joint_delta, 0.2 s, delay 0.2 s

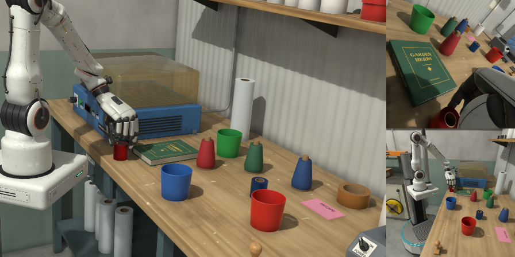R joints -81 -3 140 -65 64 105, 244 328 59, 0 0 -100, 99 -16 0, 30, tips 21 30 177, 21 101 178, 9 62 105, -14 57 94, -31 56 85. Torso joints 505. Camera 899 -1310 715, -22 92 -31, 96 26 8

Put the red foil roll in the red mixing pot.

R501486497504513481483t501526494i503475493m500499493r500500494l501501495
